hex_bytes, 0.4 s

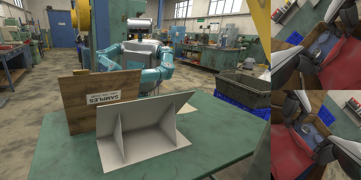R -196 432 849, 0 100 0, -76 0 -65, 0, tips 15 43 123, 21 55 125, 4 53 124. L -133 430 717, 0 100 0, 95 0 31, 0, tips 17 -36 125, 21 -51 126, 5 -49 125. Base. Camera 502, 1 38 92, 100 -2 0

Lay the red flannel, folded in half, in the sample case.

7FD7D38007F38007E8FFF8008008008008008008008008008148408128037FD7E4FFF800800800800800800800800800800800800
